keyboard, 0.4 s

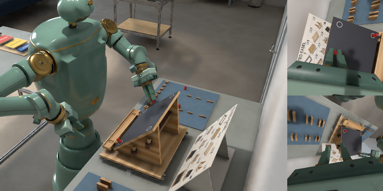R -210 723 818, 44 83 34, -22 -27 94, 32. L 52 742 1063, 33 69 -64, -71 63 32, 12. Base. Camera 1037, 1 56 83, 100 -2 0

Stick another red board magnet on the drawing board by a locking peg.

L> a29 f10 s58 i1 e7 l4 x4
